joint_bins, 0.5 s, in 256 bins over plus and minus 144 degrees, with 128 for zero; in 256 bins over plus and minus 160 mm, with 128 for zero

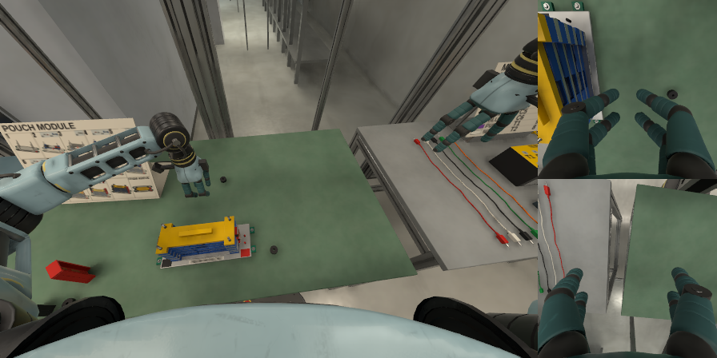R joints 90 73 -65 90 -90 115 92, 450 -440 339, 0 0 -100, -25 97 0, 112, tips 19 -66 131, 19 66 131, -19 66 131, -19 -66 131. L joints 67 56 -74 112 -102 92 61, 433 215 140, -3 -1 -100, 99 12 -3, 22, tips 18 19 131, 19 -19 131, -19 -18 131, -19 19 131. Torso joints 783. Base. Head 0 54. Camera 127 -1 622, 58 0 -82, 0 -100 0

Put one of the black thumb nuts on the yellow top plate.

128 128 128 128 128 128 128 255 128 128 128 128 128 128 128 128 128 128 128 128 128 119 127 113 125 126 122 51 128 128 128 128 128 128 128 128 128 128 128 128 128 128 128 128 128 128
